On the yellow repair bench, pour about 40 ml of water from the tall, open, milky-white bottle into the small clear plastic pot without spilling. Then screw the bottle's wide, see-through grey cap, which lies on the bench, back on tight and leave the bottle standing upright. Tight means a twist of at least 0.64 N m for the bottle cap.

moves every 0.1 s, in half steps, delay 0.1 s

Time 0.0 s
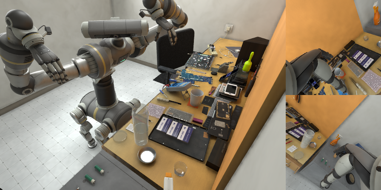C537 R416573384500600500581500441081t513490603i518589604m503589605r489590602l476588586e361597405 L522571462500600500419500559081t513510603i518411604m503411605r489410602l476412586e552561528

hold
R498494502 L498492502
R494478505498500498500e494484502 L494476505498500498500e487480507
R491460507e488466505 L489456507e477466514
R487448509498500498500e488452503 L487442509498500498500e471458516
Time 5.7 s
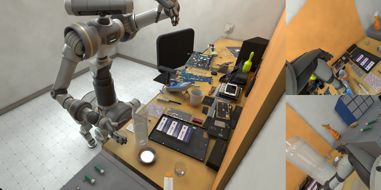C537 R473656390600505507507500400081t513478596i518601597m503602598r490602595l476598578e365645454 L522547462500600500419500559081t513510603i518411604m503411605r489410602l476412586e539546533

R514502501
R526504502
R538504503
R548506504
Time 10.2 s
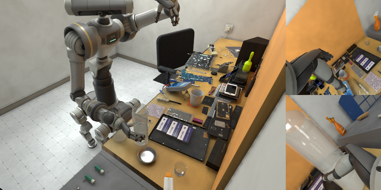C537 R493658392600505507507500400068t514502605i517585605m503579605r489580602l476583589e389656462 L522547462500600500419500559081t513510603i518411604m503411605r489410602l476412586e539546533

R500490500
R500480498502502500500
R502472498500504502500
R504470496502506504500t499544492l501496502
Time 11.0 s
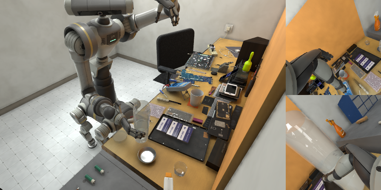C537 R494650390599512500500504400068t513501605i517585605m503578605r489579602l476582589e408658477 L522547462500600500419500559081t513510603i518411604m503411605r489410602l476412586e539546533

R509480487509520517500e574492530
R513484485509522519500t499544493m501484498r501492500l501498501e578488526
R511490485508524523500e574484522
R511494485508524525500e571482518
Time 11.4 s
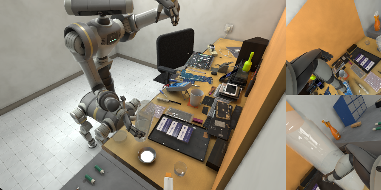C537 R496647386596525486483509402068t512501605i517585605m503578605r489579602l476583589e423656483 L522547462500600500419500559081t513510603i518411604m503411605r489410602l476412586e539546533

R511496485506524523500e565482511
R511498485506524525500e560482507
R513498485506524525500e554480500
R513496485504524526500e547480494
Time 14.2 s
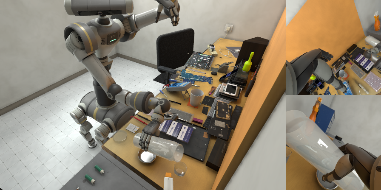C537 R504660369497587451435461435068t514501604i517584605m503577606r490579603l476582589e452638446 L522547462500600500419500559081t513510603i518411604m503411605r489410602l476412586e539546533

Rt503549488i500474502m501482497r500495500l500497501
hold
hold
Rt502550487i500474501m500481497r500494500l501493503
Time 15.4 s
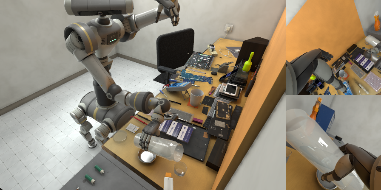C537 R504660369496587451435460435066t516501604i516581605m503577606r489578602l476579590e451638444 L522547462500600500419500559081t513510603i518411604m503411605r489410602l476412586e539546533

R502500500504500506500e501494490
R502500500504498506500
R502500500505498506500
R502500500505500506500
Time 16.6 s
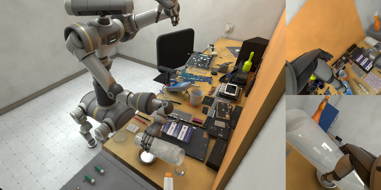C537 R505662368487589457440459432066t516501604i516581605m503577606r489578602l476579590e454635441 L522547462500600500419500559081t513510603i518411604m503411605r489410602l476412586e539546533

hold
hold
hold
hold
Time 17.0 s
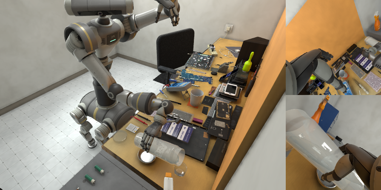C537 R505662368487589457440459432066t516501604i516581605m503577606r489578602l476579590e454635441 L522547462500600500419500559081t513510603i518411604m503411605r489410602l476412586e539546533

hold
hold
R500496500502500502500
R500494500504500504500
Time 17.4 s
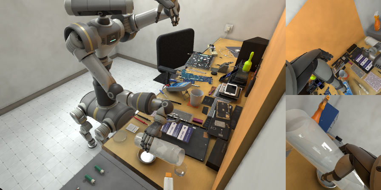C537 R505662368487589457440459432066t516501604i516581605m503577606r489578602l476579590e455635441 L522547462500600500419500559081t513510603i518411604m503411605r489410602l476412586e539546533

R500494500504500504500
hold
hold
hold
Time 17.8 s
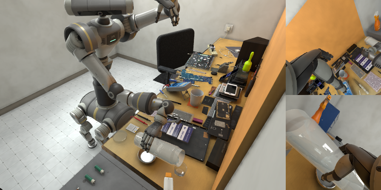C537 R505662368485590459441459431066t516501604i516581605m503577606r489578602l476579590e455634441 L522547462500600500419500559081t513510603i518411604m503411605r489410602l476412586e539546533

hold
hold
hold
hold
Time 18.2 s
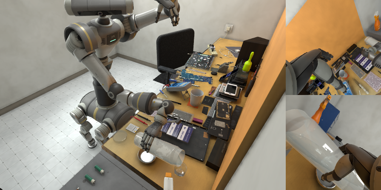C537 R505662368485590459441459431066t516501604i516581605m503577606r489578602l476580590e455634441 L522547462500600500419500559081t513510603i518411604m503411605r489410602l476412586e539546533

hold
hold
R500494502
R500492502502500502500
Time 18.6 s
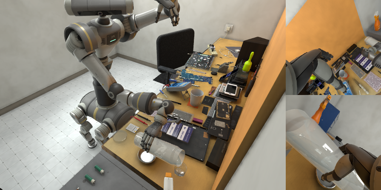C537 R505662368485590459441459431066t516501604i516581605m503577606r489578602l476580590e455634441 L522547462500600500419500559081t513510603i518411604m503411605r489410602l476412586e539546533

hold
hold
hold
hold
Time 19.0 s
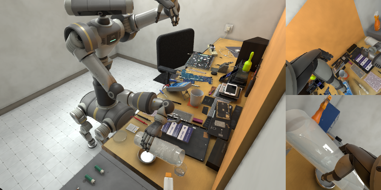C537 R505661369484590460441458431066t516501604i516581605m503577606r489578602l476580590e455634441 L522547462500600500419500559081t513510603i518411604m503411605r489410602l476412586e539546533

hold
hold
hold
hold
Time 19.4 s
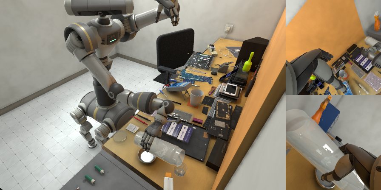C537 R505661369484590460441458431066t516501604i516581605m503577606r489578602l476580590e455634441 L522547462500600500419500559081t513510603i518411604m503411605r489410602l476412586e539546533

hold
hold
hold
hold
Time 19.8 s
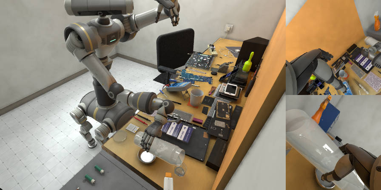C537 R505661369484590460441458431066t516501604i516581605m503577606r489578602l476580590e455634441 L522547462500600500419500559081t513510603i518411604m503411605r489410602l476412586e539546533

hold
hold
hold
hold
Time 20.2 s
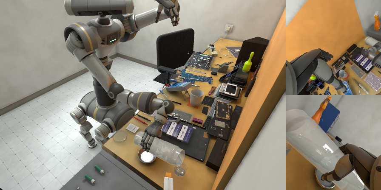C537 R505661369484590460441458431066t516501604i516581605m503577606r489578602l476580590e455634441 L522547462500600500419500559081t513510603i518411604m503411605r489410602l476412586e539546533

hold
hold
hold
hold
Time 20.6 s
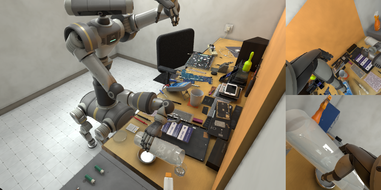C537 R505661369484590460441458431066t516501604i516581605m503577606r489578602l476580590e455634441 L522547462500600500419500559081t513510603i518411604m503411605r489410602l476412586e539546533

hold
hold
hold
hold
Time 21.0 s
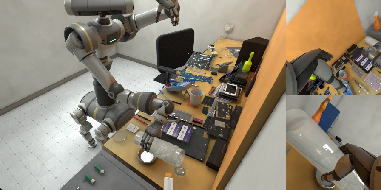C537 R505661369484590460441458431066t516501604i516581605m503577606r489578602l476580590e455634441 L522547462500600500419500559081t513510603i518411604m503411605r489410602l476412586e539546533

hold
hold
hold
hold
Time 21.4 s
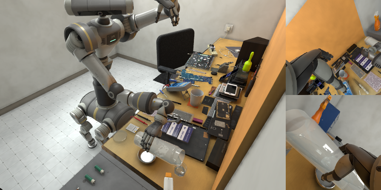C537 R505661369484590460441458431066t516501604i516581605m503577606r489578602l476580590e455634441 L522547462500600500419500559081t513510603i518411604m503411605r489410602l476412586e539546533

hold
hold
hold
hold
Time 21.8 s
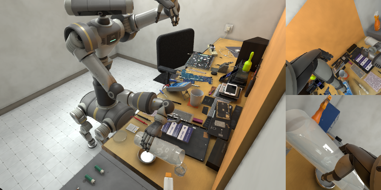C537 R505661369484590460441458431066t516501604i516581605m503577606r489578602l476580590e455634441 L522547462500600500419500559081t513510603i518411604m503411605r489410602l476412586e539546533

hold
hold
hold
hold
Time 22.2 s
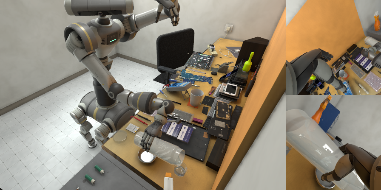C537 R505661369484590460441458431066t516501604i516581605m503577606r489578602l476580590e455634441 L522547462500600500419500559081t513510603i518411604m503411605r489410602l476412586e539546533

hold
hold
hold
hold
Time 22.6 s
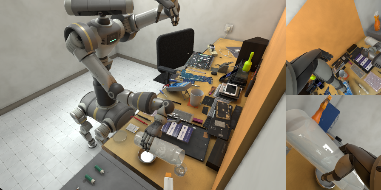C537 R505661369484590460441458431066t516501604i516581605m503577606r489578602l476580590e455634441 L522547462500600500419500559081t513510603i518411604m503411605r489410602l476412586e539546533

hold
hold
hold
hold
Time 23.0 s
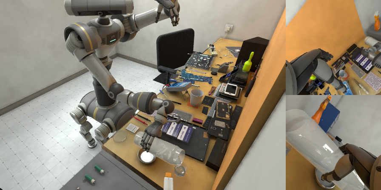C537 R505661369484590460441458431066t516501604i516581605m503577606r489578602l476580590e455634441 L522547462500600500419500559081t513510603i518411604m503411605r489410602l476412586e539546533

hold
hold
hold
hold
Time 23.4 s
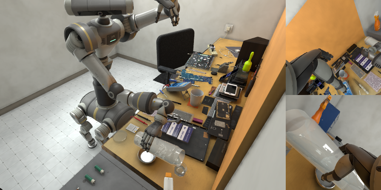C537 R505661369484590460441458431066t516501604i516581605m503577606r489578602l476580590e455634441 L522547462500600500419500559081t513510603i518411604m503411605r489410602l476412586e539546533

hold
hold
hold
hold
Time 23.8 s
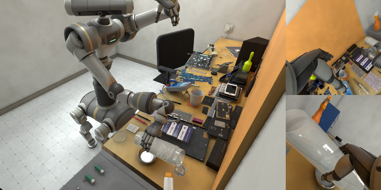C537 R505661369484590460441458431066t516501604i516581605m503577606r489578602l476580590e455634441 L522547462500600500419500559081t513510603i518411604m503411605r489410602l476412586e539546533

R500496500498500500500
R500496500498500498500
R500498500496500494500
R500496502495500492500
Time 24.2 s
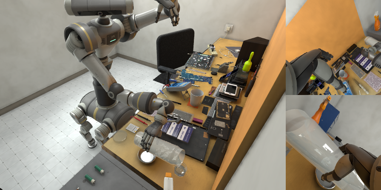C537 R505661368485590459441458431066t516501604i516581605m503577606r489578602l476580590e455634441 L522547462500600500419500559081t513510603i518411604m503411605r489410602l476412586e539546533

R500496502495500492500
R500496502495498494500
R500496500494500496500
R500496500496500496500
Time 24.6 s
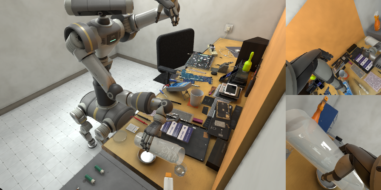C537 R505661368490589455439459432066t516501604i516581605m503577606r489578602l476579590e453636442 L522547462500600500419500559081t513510603i518411604m503411605r489410602l476412586e539546533

hold
hold
hold
hold
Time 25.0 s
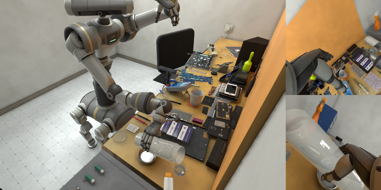C537 R505661368492588454438459433066t516501604i516581605m503577606r489578602l476579590e453636442 L522547462500600500419500559081t513510603i518411604m503411605r489410602l476412586e539546533

hold
hold
hold
Li500499500
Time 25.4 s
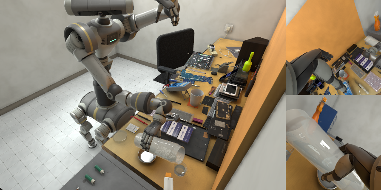C537 R505661368492588454438459433066t516501604i516581605m503577606r489578602l476579590e453636442 L522547462500600500419500559081t513510603i518411604m503411605r489410602l476412586e539546533

Lt500504499i500495498m500498499r500499500
Lt499511494i500487493m500491495r500495497l500498498
Lt500517490i500482489m500486492r500491495l500494496
Lt500516488i500484488m500485490r500484489l498487490
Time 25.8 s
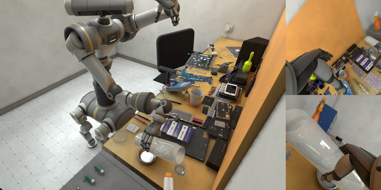C537 R505661368492588454438459433066t516501604i516581605m503577606r489578602l476579590e453636442 L522547462500600500419500559081t512518600i518404601m503405602r489407601l477412585e539546533

Lt500511491i500489490l498486487
Lm500492493
Lr500494495
hold
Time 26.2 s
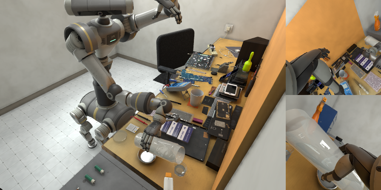C537 R505661368492588454438459433066t516501604i516581605m503577606r489578602l476579590e453636442 L522547462500600500419500559081t512531590i518391590m503391592r489393591l475399575e539546533

Ll499497497
hold
Ll499497496
Ll499497497
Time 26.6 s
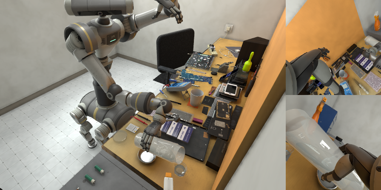C537 R505661368492588454438459433066t516501604i516581605m503577606r489578602l476579590e453636442 L522547462500600500419500559081t512531589i518390590m503389591r489389588l475397572e539546533

hold
hold
hold
hold
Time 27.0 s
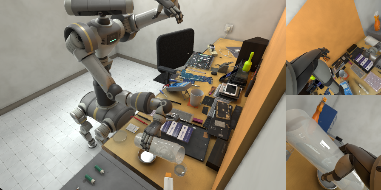C537 R505661368492588454438459433066t516501604i516581605m503577606r489578602l476579590e453636442 L522547462500600500419500559081t512531589i518390590m503389591r489389588l474395570e539546533

hold
hold
hold
hold
